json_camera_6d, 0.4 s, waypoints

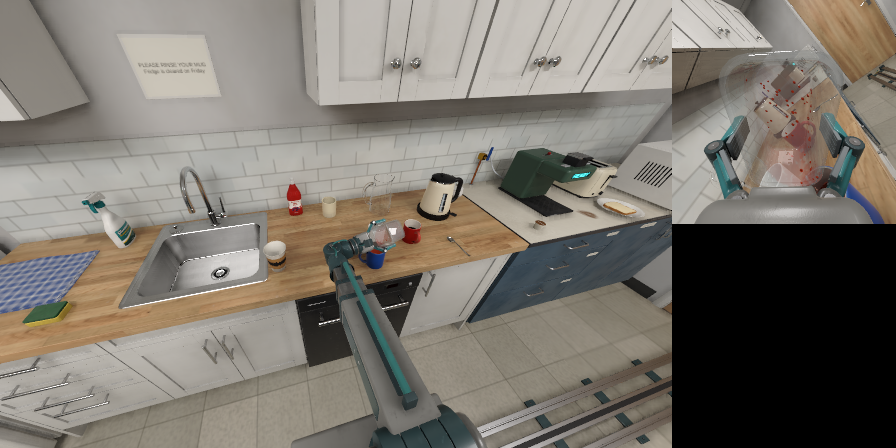R 202 33 856, 92 -34 20, 36 93 -9, 88. Camera 748, 0 -79 -61
{"arm": {"position": [0.202, 0.033, 0.856], "rotation": [0.152, -0.152, -0.977, 0.364, 0.927, -0.087], "gripper": 0.088}}

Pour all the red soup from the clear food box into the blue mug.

{"arm": {"position": [0.214, 0.016, 0.859], "rotation": [0.365, -0.199, -0.910, 0.145, 0.977, -0.155], "gripper": 0.067}}
